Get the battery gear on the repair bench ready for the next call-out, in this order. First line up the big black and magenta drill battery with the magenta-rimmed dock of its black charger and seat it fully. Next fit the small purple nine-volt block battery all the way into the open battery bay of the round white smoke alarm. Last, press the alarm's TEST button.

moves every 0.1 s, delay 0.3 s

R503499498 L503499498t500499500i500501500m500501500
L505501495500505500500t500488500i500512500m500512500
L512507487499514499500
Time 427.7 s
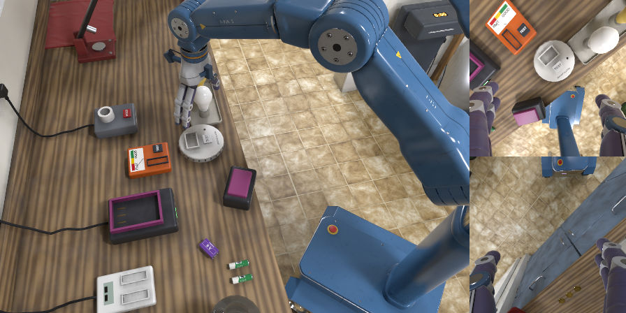C554 R535666504500600499447499415126t500425646i512574647m488574647e606584459 L475666409500600500554500584126t500575645i512426647m488426647e546584364

L521512477498525498500t500489500i500511500m500511500
L529516468496534497500t500496500i500499500m500499500
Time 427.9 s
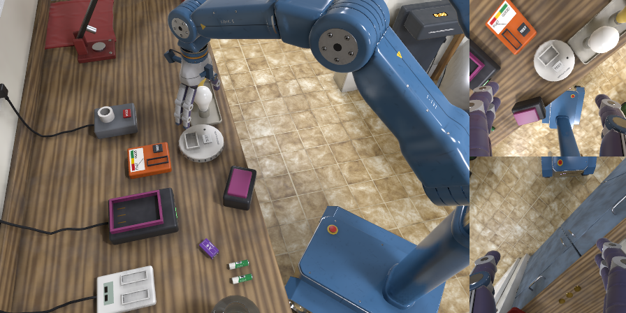C554 R534666505500600498447499415126t500425646i512574647m488574647e606584459 L476667408500600500556500583126t500572646i512429647m488429647e546583363

L533520464495539497500t500496502i500504501m500504501
L533521464495541497500t500501500i500504500m500504500
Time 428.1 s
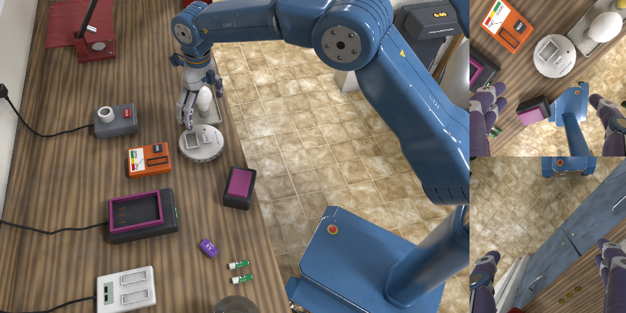C554 R534666505500600498447499415126t500425646i512574647m488574647e606584459 L479669404501600498570501572108t500563646i512438647m488438647e548580361

L533522464494542498500t500499499i500503499m500503499
L531521464494541499500t500498498i500502499m500502499
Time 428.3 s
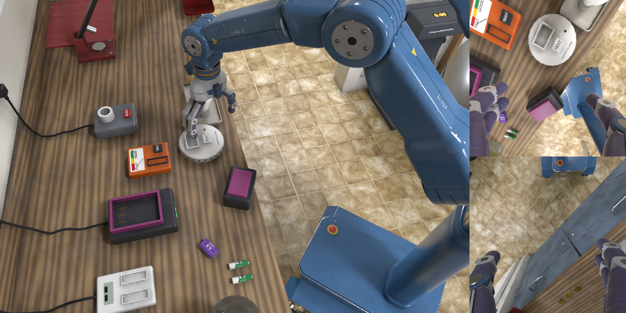C554 R534666504500600498447499415126t500425646i512574647m488574647e606584459 L486674397502600494587501549108t500562646i512437647m488437647e551576358

L527518469494535499500t500495500i500503500m500503500
L521513478495525500500t500486501i500511501m500511501
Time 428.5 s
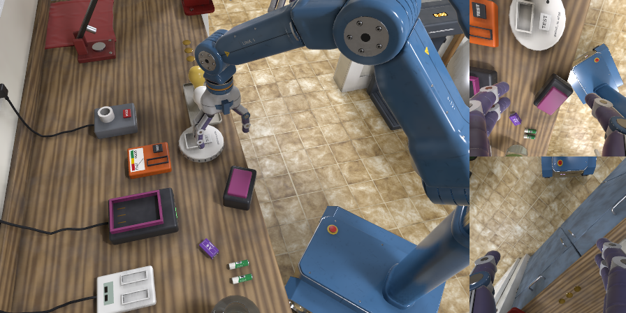C554 R534666505500600498447499415126t500425646i512574647m488574647e606584459 L493679389501599490598501519103t500562646i512441647m488441647e553573356

L513507487497515500500t500497501i500504501m500504501
L506502494t500503500i500498500m500498500
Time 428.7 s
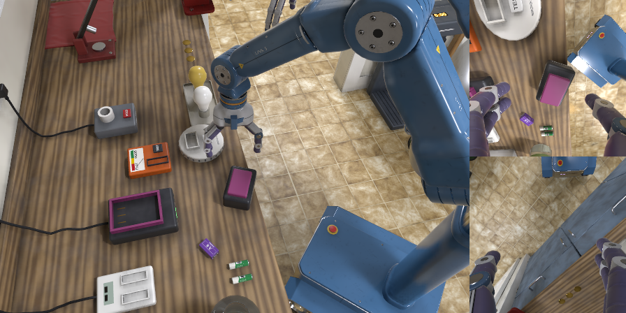C554 R534666505500600498447499415126t500425646i512574647m488574647e606584459 L499683382498599486600501491101t500559645i512442647m488442647e556571354

L502500498t500507499
hold
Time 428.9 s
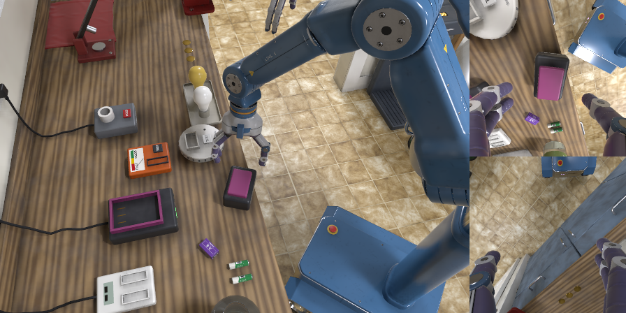C554 R535666504500600498447499415126t500425646i512574647m488574647e606584459 L502685379496599484598501479087t500552647i512448647m488448647e557570354

hold
hold
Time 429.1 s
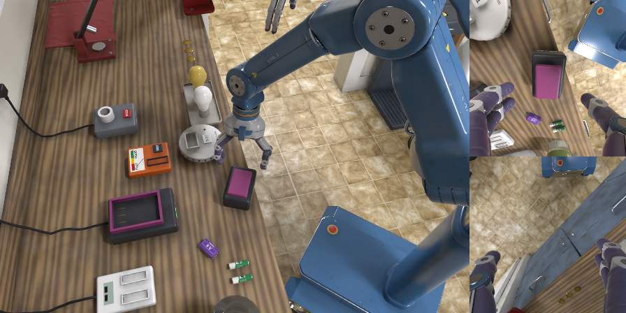C554 R534666505500600498447499415126t500425646i512574647m488574647e606584459 L502686378496599484597500478097t500558646i512444647m488444647e557569354

L502498499
L503498498
hold
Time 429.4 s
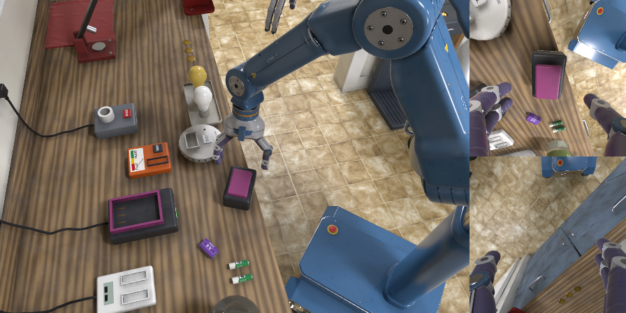C554 R534666505500600498447499415126t500425646i512574647m488574647e606584459 L502686378496599484598500478099t500559646i512443647m488443647e557570354

hold
hold
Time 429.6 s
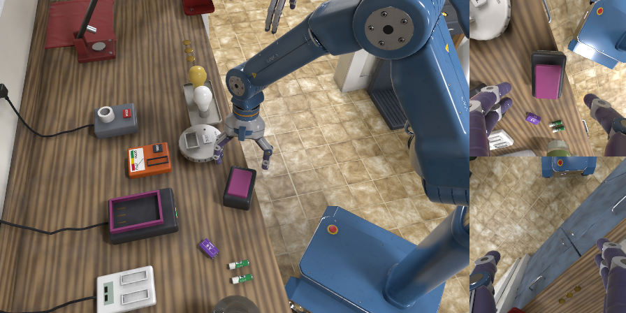C554 R534666505500600498447499415126t500425646i512574647m488574647e606584459 L503686378496599484598500478099t500559646i512443647m488443647e557569354

L501505498
L501514496
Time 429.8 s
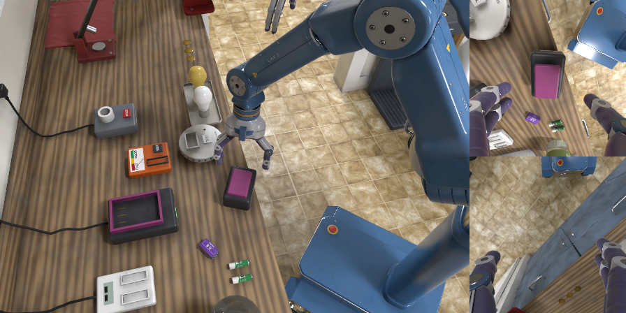C554 R534666505500600498447499415126t500425646i512574647m488574647e606584459 L503686378496599484598500478099t500559646i512443647m488443647e557569353

L499525495
L498532494500500501500
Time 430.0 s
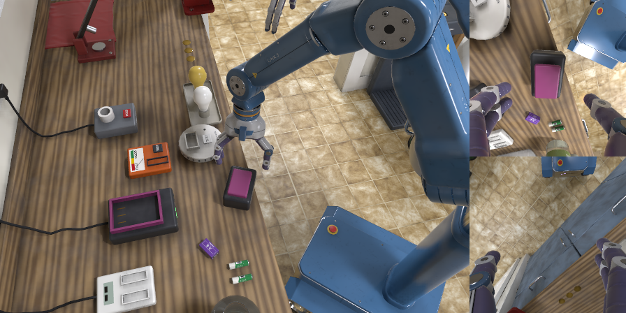C554 R534666505500600498447499415126t500425646i512574647m488574647e606584459 L503686378496599484598500478099t500559646i512443647m488443647e557570354

L499536494
L501534496
